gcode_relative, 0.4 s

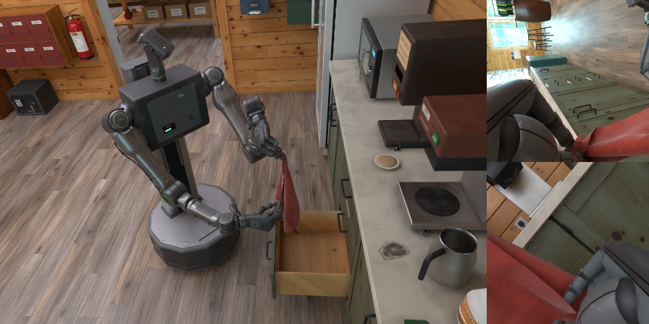R 697 128 751, -14 99 -7, 99 14 1, 9, tips 18 38 148, 18 77 149, 8 51 89, -12 48 79, -26 46 71. L 690 166 1019, 71 38 -59, -44 90 6, 0, tips 18 -45 149, 20 -62 150, 8 -54 75, -12 -51 66, -26 -50 60. Camera 1554 -623 1947, -64 44 -63, 63 77 -10

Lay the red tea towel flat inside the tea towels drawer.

T1 G91 G1 X4.9 Y0.3 Z-0.3 A0.0 B0.0 C0.0 S0.1
T1 M100 (thumb) -0.8 4.9 0.0
T1 M100 (index) 0.2 -5.5 0.1
T2 G91 G1 X0.0 Y0.0 Z0.0 A0.0 B0.0 C0.0 S0.2
